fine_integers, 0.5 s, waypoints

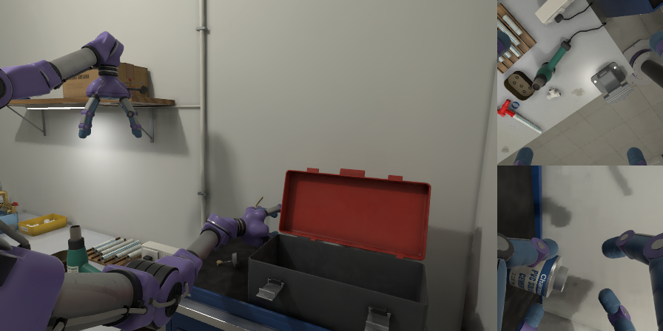R 975 -273 1062, 84 -52 -15, -14 -47 87, 76, tips 0 -48 178, 48 0 178, 0 48 179, -84 0 179. L 735 258 1389, 0 0 -100, 0 -100 0, 195, tips 0 110 179, 110 0 179, 0 -110 179, -110 0 179. Camera -38 -531 1433, 92 35 -15, 36 -93 1
97503,-27261,106152,17908,4777,10938,7572,0,-4777,17844,4777,-19,17836,-2,4755,17871,-8428,-27,17897,73538,25829,138930,-31413,2,-61,19540,0,10979,17881,10987,2,17877,-1,-10986,17877,-10987,-1,17877

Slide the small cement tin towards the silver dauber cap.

99605,-30149,105051,17942,4813,10948,7576,0,-4802,17829,4853,37,17819,6,4803,17866,-8478,-28,17840,73532,25819,138919,-31416,0,-51,19540,0,10979,17881,10987,2,17877,-1,-10987,17877,-10987,-1,17877
